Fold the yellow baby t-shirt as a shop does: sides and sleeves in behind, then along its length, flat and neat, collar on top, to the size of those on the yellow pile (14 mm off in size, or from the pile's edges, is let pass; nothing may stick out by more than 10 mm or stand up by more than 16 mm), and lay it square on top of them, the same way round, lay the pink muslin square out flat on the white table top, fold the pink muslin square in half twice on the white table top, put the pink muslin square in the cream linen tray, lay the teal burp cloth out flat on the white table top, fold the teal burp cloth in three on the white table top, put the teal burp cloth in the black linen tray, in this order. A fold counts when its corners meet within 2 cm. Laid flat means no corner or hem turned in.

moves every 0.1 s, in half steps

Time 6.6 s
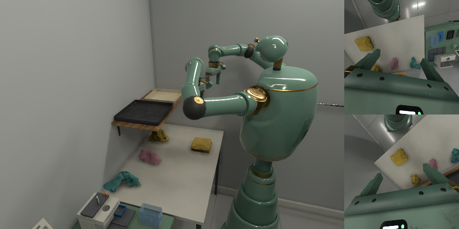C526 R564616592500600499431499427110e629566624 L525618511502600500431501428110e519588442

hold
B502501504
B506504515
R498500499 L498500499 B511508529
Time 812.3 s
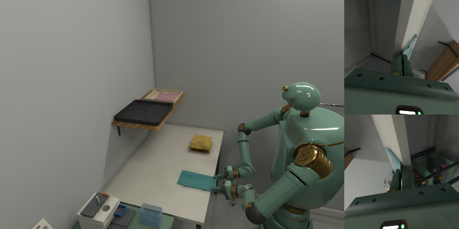C526 R561753524407534513532594490005e620690574 L554754501417534543468406512004e585702414

R500500500 L500494500
R500494500498500496500 L499488502499502497500
R499488502499500494500 L497484501500502496500e486486496
R497484501499500494500 L497480501500500496500
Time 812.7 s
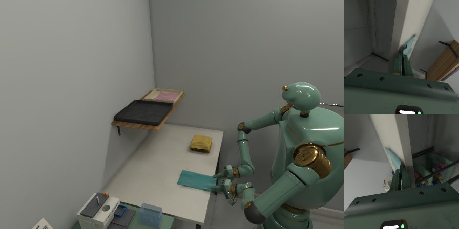C526 R561751524408536512535593489005e620689575 L554751501418536544466407512003e583701413

R496480502499500494500 L497478501499500497500
R494476501498500496500 L496476502499500497500
R493474503499500494500 L493474503499500494500
R491472503499500494500e489474510 L491470503499500494500
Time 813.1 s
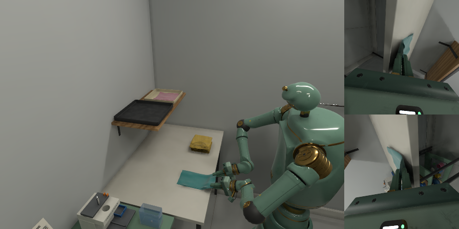C526 R559746525409540512539591488005e619685578 L552746502419539544462408513003e581698412

R488468504499502494500 L488466504499500494500
R485466505497502493500 L485464505497500493500
R482464505497500493500 L482464505497500493500
R480462506497500493500 L480462506498500492500e478472500
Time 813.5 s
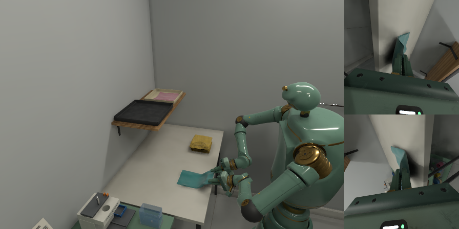C526 R557740526411544512542590487005e617679581 L550740503421543543459410515003e578694411

R480462506497500493500 L478460508498500492500
R480462506497500493500e486458510 L478460508497500493500
R478462508499500494500 L478462508499500494500
R477462506499500494500 L477462506499500494500
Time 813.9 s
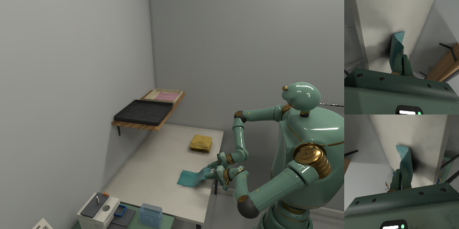C526 R551731527413548511547587485005e614671583 L544730505423548542454413516003e574688411

R474464507499500494500 L476464508499500494500
R473462509499500494500 L473462509498500496500
R472462510499500494500 L473464509498500496500
R472462510498500496500e492458505 L471464508499500494500e481468507
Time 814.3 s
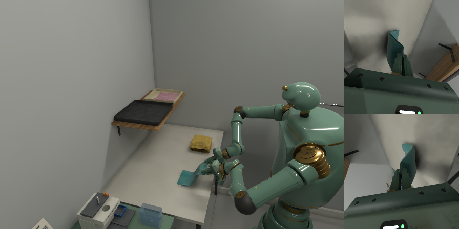C526 R545723529415552510550585485005e613663585 L538723506425552542451415517003e570683411

R472464510498500496500 L471464508
R471464508498500496500 L471462508498500496500
R471464508 L473462509
R472464510499500497500 L472462510499500497500
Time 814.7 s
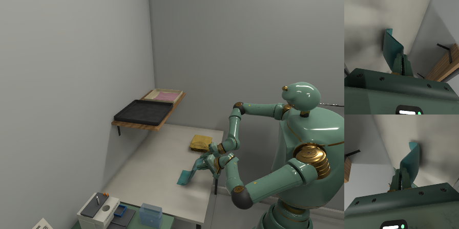C526 R539716531416554510552584483005e612655585 L532715508426554541449416518003e567677413

R472464510499500497500 L472464510499500497500
R473464509499500497500 L473466509499500497500
R473464509499500497500 L473466509499500497500
R473464509499500497500 L473464509
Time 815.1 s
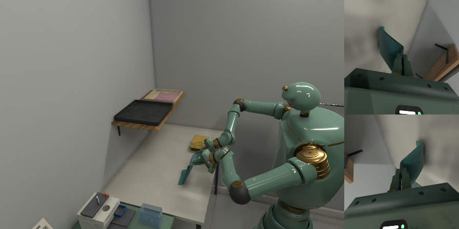C526 R533708533417556510554583483005e611649586 L526708510427555541447417518003e565672414

R474464507e496466495 L475464510499500497500e489468510
R477462506 L476462508
R478460508 L478462508
R478462508 L481462507
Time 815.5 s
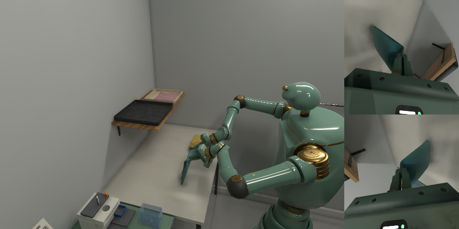C526 R528701535418556509554582483005e611643585 L521701512428556541446418519003e563666416

R480462506 L480462506
R482462505 L480462506
R481460507 L482460505501500503500
R483460508 L484458506
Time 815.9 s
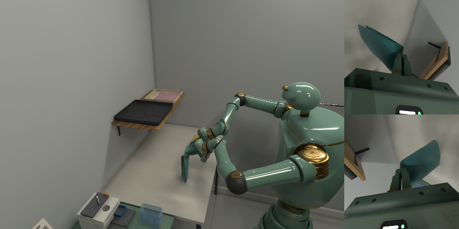C526 R523692536418556509554582483005e611638585 L516692514427555541447417518003e561662418

R487458506501500503500 L487456506
R488456504 L487456506
R488450504e504468498 L488452504502500501500
R491448503501500503500 L491448503501500503500
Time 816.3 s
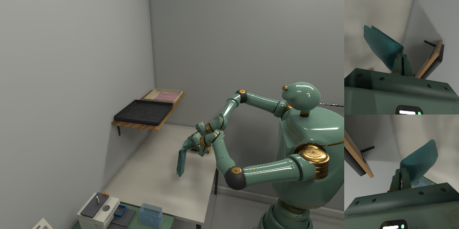C526 R520682538417555510553583483005e612633585 L513682515427555541448417518003e560657419

R491444503 L492444502502500504500e495466504
R491440503501500503500 L493440503502500504500
R492436502502500504500 L492438502501500506500
R493436503501500506500 L493436503
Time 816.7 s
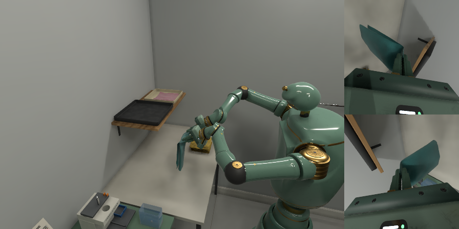C526 R518671538416553510551584484005e613626585 L512671515426552542450415517003e559650420

R493434503501500506500 L494432501501500506500
R493432503501500506500e509464494 L496430502501500506500
R493432503501502506500 L494432501501500506500
R496432502501502506500 L493430503503500507500
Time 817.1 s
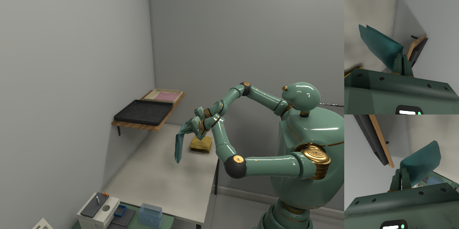C526 R517657539414549511548587485005e615620584 L510657516424549542453413517003e559644421

R496434502501500506500 L493432503
R495434504503500507500 L493434503501500506500
R493434503 L493434503501500506500
R493432503501500506500 L492434502503498507500
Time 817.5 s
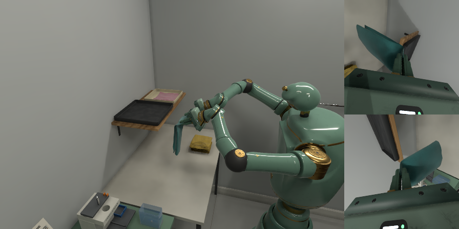C526 R515644540412546512544589486005e617614583 L509643517422546543457411516003e560637423

R493432503501500506500 L493432503
R493430503501500506500e508472488 L495430504503500507500
R493432503501500506500 L494432506503500507500
R493430500503500507500 L491430503503500507500
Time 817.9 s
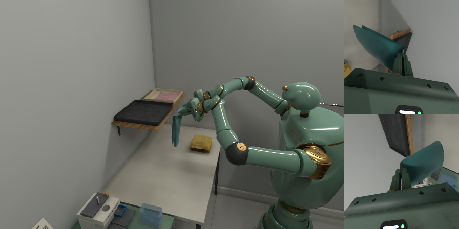C526 R514629540410542512541590487005e618609581 L507629517420542543460409514003e561631425

R493432500503500507500 L491432503501500506500
R493432503503500507500 L492434502501500506500
R492434505501500506500e503490492 L494434501503500507500e510466511
R493440503501500506500e505480484 L496440502503500507500
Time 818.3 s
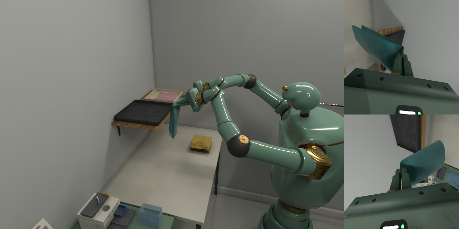C526 R512613541408538512537592488005e619605578 L505613518418538544464407512003e562624429

R497464501 L499462502
R500486500 L500486500
hold
hold
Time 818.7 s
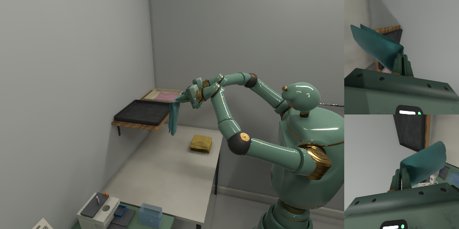C526 R511610541408537513536593489005e619603576 L504610518418537544465407512003e563622430

hold
R500476500501500503500 L500476500501500503500
R496452502501500506500 L497454501
R495442504 L494442501501500506500
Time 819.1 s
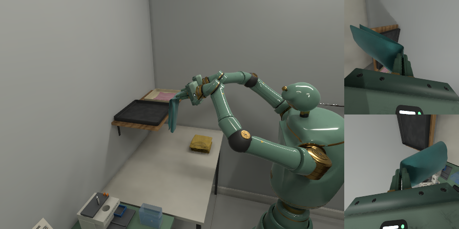C526 R511606541407536513534593489005e619602575 L504605518418536544466407512003e564620431

R494442501501500506500 L494442501
R494444501 L493444503501500506500
R493446503501500506500 L493446503501500506500
R493450503 L493450503502500504500
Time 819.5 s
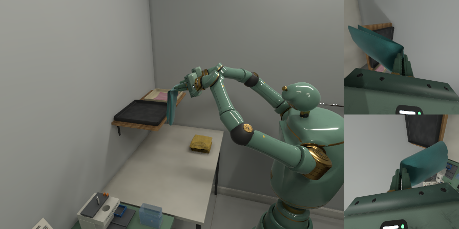C526 R509593542406533513532594490005e619600571 L502592519416533544469406511003e566615436

R494454501501500506500 L496454502502500504500
R496462500 L497464501502500504500
R497472501 L498472499502500504500
R500484500 L500484500
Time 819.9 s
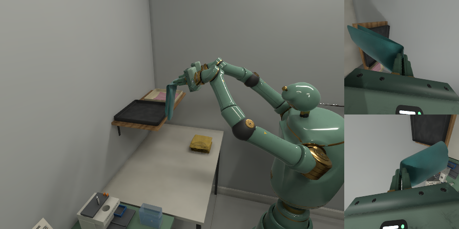C526 R508586542406531513530595491005e618599567 L501586519416530545471405510003e569611439

hold
hold
hold
L501498498
hold
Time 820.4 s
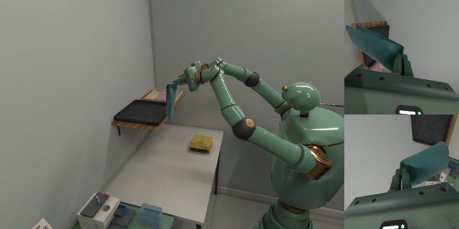C526 R508586542406531513530595491005e618599567 L501585519416530545471405510003e569611439

hold
hold
hold
hold
hold
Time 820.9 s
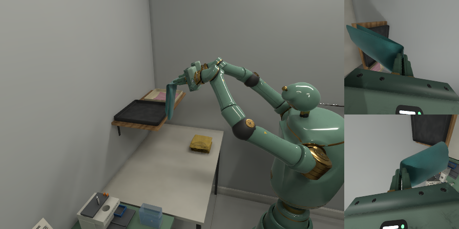C526 R508586542406531513530595491005e618599567 L501585519416530545471405510003e569611439

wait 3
B501499500
B503498500
B505497500
B507496500
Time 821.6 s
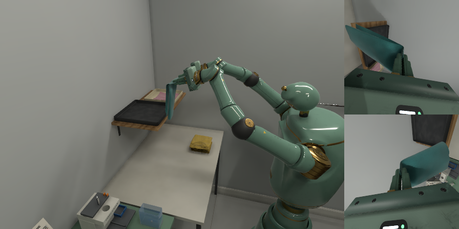C526 R507586543406531513530595491005e617599568 L500585520416530545471405510003e568611440

B509495500
B511494500
B512493500
B514493500
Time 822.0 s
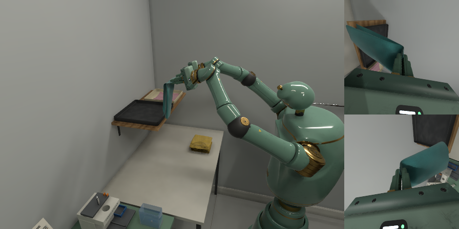C526 R503586547406531513530595491005e613599572 L496585524416530545471405510003e564611444

B516492500
B517491500
B518490500
R502498501 B519489500
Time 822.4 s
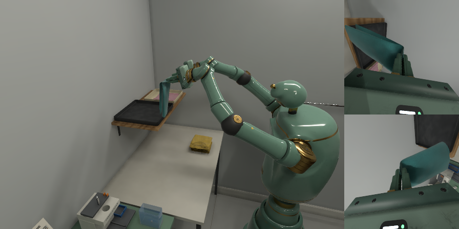C526 R498586553406531513530595491005e608599577 L491585530416530545471405510003e559611450

B520488500
B522488500
B523488500
B523488500
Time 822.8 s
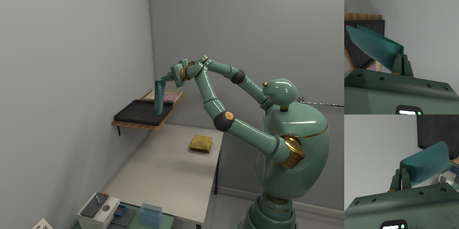C526 R491586561406531513530595491005e600599585 L484585538416530545471405510003e552611457

B524487500
L503498499 B524486500
B524486500
B525487500
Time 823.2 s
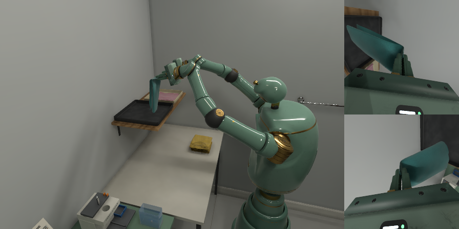C526 R483586569406531513530595491005e592599594 L476585546416530545471405510003e544611466

B525487500
B525486500
B525486500
B524487499
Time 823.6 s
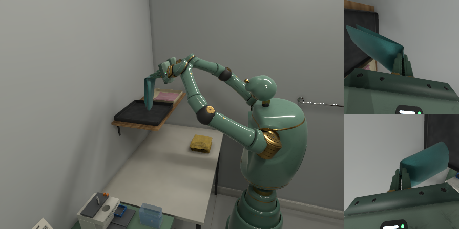C526 R474586578406531513530595491005e584599602 L467585555416530545471405510003e535611475

B523487499
B523487500
B522488500
B521489500
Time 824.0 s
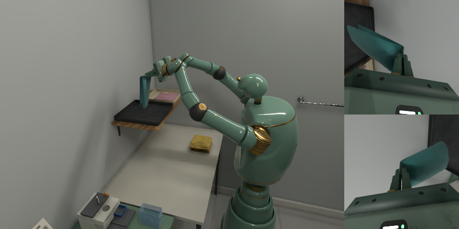C526 R466586586406531513530595491005e576599611 L459585563416530545471405510003e527611483

B521489500
B520489500
B518490500
B516491500
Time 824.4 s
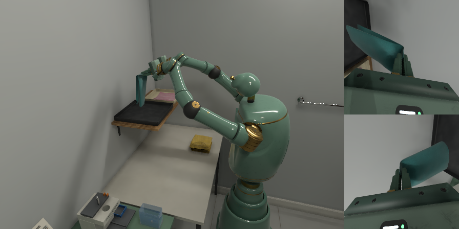C526 R460586593406531513530595491005e570599617 L453585570416530545471405510003e521611490

B515492500
B513493500
B512493500
B511494500
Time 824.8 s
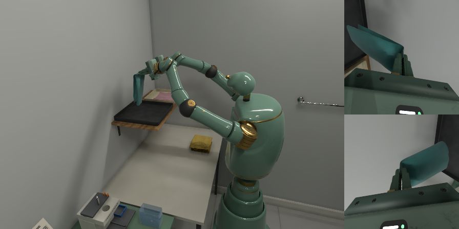C526 R455586598406531513530595491005e565599622 L448585575416530545471405510003e516611495

B509495500
B506497500
B505498500
hold
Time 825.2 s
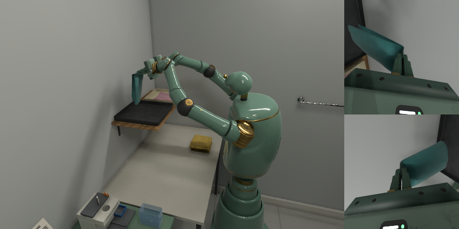C526 R453586600406531513530595491005e563599625 L446585578416530545471405510003e514611497

B501499500
hold
hold
hold
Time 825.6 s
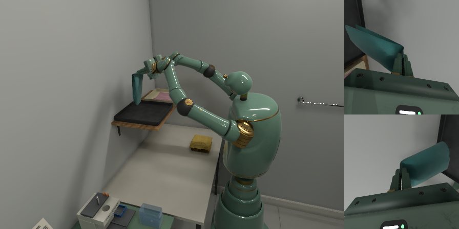C526 R453586601406531513530595491005e563599625 L446585578416530545471405510003e514611497

hold
hold
hold
hold
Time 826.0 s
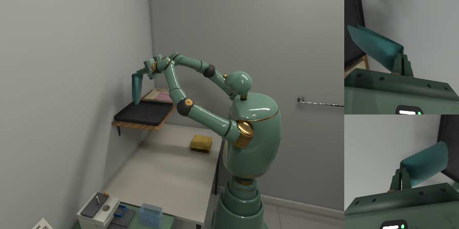C526 R453586601406531513530595491005e563599625 L446585578416530545471405510003e514611497

hold
hold
hold
hold
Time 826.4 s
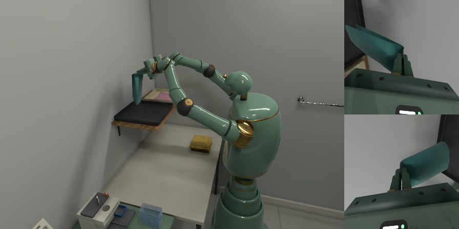C526 R453586601406531513530595491005e563599625 L446585578416530545471405510003e514611497

hold
hold
hold
hold
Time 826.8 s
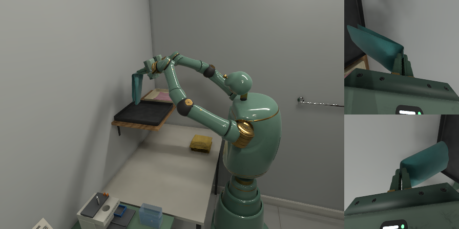C526 R453586601406531513530595491005e563599625 L446585578416530545471405510003e514611497

R493504503 L494504501
R485510505 L486512503
R477516506 L477518506
R474518507 L474520507
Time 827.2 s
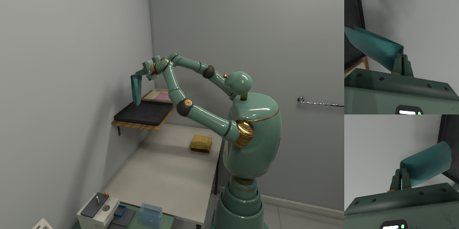C526 R450588602406531513530595491005e561600624 L443588579416530545471405510003e513612499

R474518507501500503500 L472520506
R476518508 L475520505
R478518508 L475520505
R480520506 L478520505501498503500
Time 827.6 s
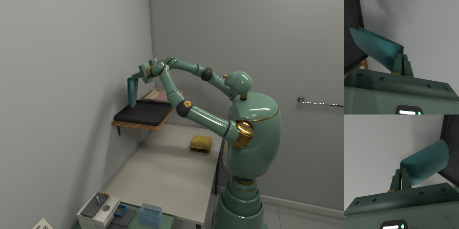C526 R444592603406530513529595491005e558604622 L437592580416530545471405510003e513615501

R482520505 L482520502
R485518505 L484520502500500500500
R485518505 L486518503
R486520503500500500500 L488518504498500499500
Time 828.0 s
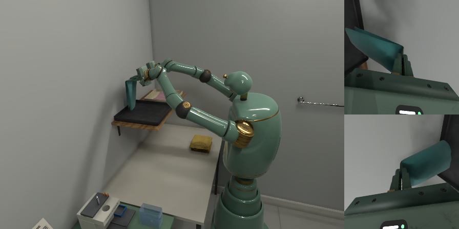C526 R440596604406530513529595491005e555607621 L433597581416530545471405510003e512617502

R489520502 L489520502
R492520502 L490520501
R493518500 L493518500
R497516501499500497500 L496516500501500498500
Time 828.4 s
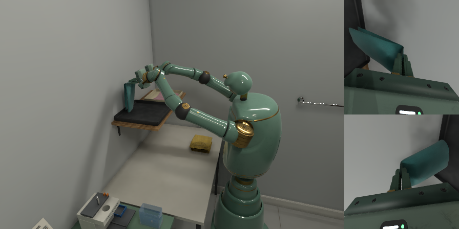C526 R438600605406530513529595491005e554609621 L431601581416531544471405511003e511619503

R500516500 L501516498499500497500
R503516499499500497500 L504516498
R506516499 L506516499499500497500
R506514499499500497500 L506514499499500497500
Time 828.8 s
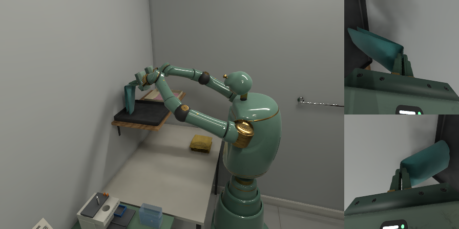C526 R438605605406532513531595491005e554610622 L430605581416532544469405511003e510621502

R506514499499500497500 L506514499498500496500
R508514498498500496500 L507514497
R511514498498500496500 L509512497499500497500
R512512496498500496500e508492510 L510512495499498494500
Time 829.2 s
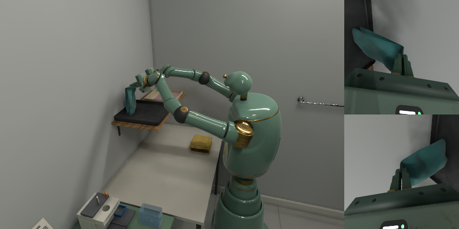C526 R439608605407534512533594490005e554611624 L431608581417534544468406512003e509623500

R515512495500500496500 L513512494
R518512495499500494500 L518512495498500496500
R518514495 L518514495498500496500
R518512495499500494500 L516512494499500494500
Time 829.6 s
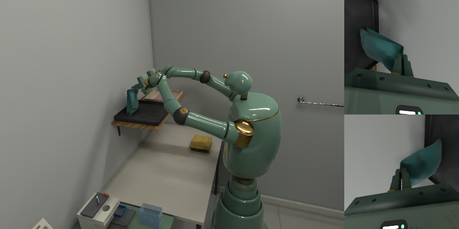C526 R442611603408537512536593489005e556609627 L435611580418538543464408513003e509624498

R519516496499500494500 L518514495499500494500
R519516496497500493500 L520518494497500493500
R520520494497500493500 L522520492497500493500
R522520492498500492500 L520522494497500493500
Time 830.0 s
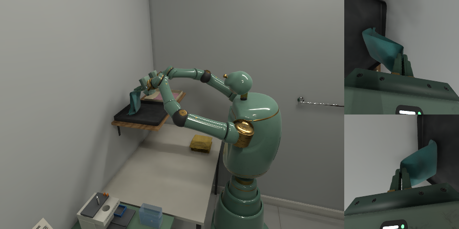C526 R446615602410542511540591487005e557609630 L439615579420542543460409514003e508625495

R520522494 L519522493497500493500
R520520494499502494500 L519520493497500493500
R515516495497500493500 L516516494499500494500
R512510496499500494500 L512512496499500494500e500496488
